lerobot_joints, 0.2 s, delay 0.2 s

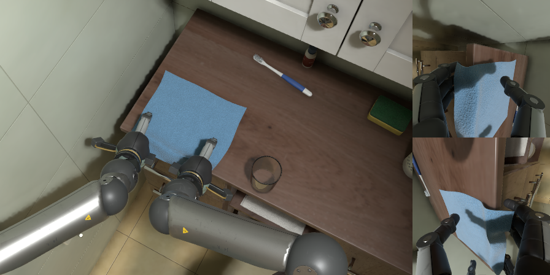R joints -16 139 33 133 -73 -1 23, 505 -369 13, 52 -39 -76, -54 54 -64, 81, tips 0 -50 145, 23 48 147, 0 48 147, -23 48 147. L joints 130 -15 -113 77 -50 -1 -28, 624 -240 9, 66 -30 -69, 50 -50 70, 71, tips 0 45 145, 23 -44 146, 0 -44 146, -23 -44 147. Torso joints 427. Camera 127 -254 1142, 36 -11 -93, -29 -96 0
{"right_j1.pos": -15.8, "right_j2.pos": 139.2, "right_j3.pos": 32.9, "right_j4.pos": 132.7, "right_j5.pos": -72.7, "right_j6.pos": -0.6, "right_j7.pos": 23.5, "right_grip.pos": 64, "right_thumb_x.pos": 0.0, "right_thumb_y.pos": -50.0, "right_thumb_z.pos": 145.1, "right_index_x.pos": 23.0, "right_index_y.pos": 48.3, "right_index_z.pos": 146.6, "right_middle_x.pos": 0.0, "right_middle_y.pos": 48.3, "right_middle_z.pos": 146.7, "right_ring_x.pos": -23.0, "right_ring_y.pos": 48.0, "right_ring_z.pos": 146.7, "left_j1.pos": 129.5, "left_j2.pos": -15.3, "left_j3.pos": -113.2, "left_j4.pos": 77.4, "left_j5.pos": -50.0, "left_j6.pos": -0.9, "left_j7.pos": -28.2, "left_grip.pos": 56, "left_thumb_x.pos": 0.0, "left_thumb_y.pos": 45.0, "left_thumb_z.pos": 144.8, "left_index_x.pos": 23.0, "left_index_y.pos": -43.8, "left_index_z.pos": 146.5, "left_middle_x.pos": 0.0, "left_middle_y.pos": -43.7, "left_middle_z.pos": 146.1, "left_ring_x.pos": -23.0, "left_ring_y.pos": -43.8, "left_ring_z.pos": 146.6, "t1.pos": 426.5}

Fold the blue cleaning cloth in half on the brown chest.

{"right_j1.pos": -13.4, "right_j2.pos": 139.7, "right_j3.pos": 33.9, "right_j4.pos": 131.4, "right_j5.pos": -73.8, "right_j6.pos": 2.8, "right_j7.pos": 21.8, "right_grip.pos": 61, "right_thumb_x.pos": 0.0, "right_thumb_y.pos": -46.5, "right_thumb_z.pos": 145.1, "right_index_x.pos": 23.0, "right_index_y.pos": 44.8, "right_index_z.pos": 146.6, "right_middle_x.pos": 0.0, "right_middle_y.pos": 44.8, "right_middle_z.pos": 146.7, "right_ring_x.pos": -23.0, "right_ring_y.pos": 44.5, "right_ring_z.pos": 146.7, "left_j1.pos": 131.3, "left_j2.pos": -14.6, "left_j3.pos": -111.9, "left_j4.pos": 76.5, "left_j5.pos": -51.1, "left_j6.pos": 1.3, "left_j7.pos": -29.2, "left_grip.pos": 53, "left_thumb_x.pos": 0.0, "left_thumb_y.pos": 41.5, "left_thumb_z.pos": 144.8, "left_index_x.pos": 23.0, "left_index_y.pos": -40.3, "left_index_z.pos": 146.5, "left_middle_x.pos": 0.0, "left_middle_y.pos": -40.2, "left_middle_z.pos": 147.0, "left_ring_x.pos": -23.0, "left_ring_y.pos": -40.3, "left_ring_z.pos": 146.7, "t1.pos": 426.4}
